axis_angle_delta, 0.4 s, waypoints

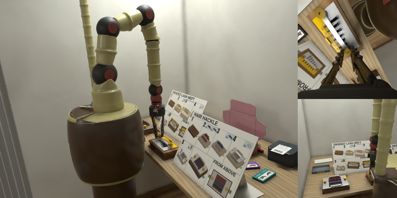R 315 119 85, 0 0 -100, -95 31 0, 23. Base. Camera 32 -1217 662, 17 95 -25, 98 -20 -9

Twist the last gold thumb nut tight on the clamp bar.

position: 0.0 0.0 -0.1; rotation: 0.00 0.00 -1.00 51.9; gripper: 0.0
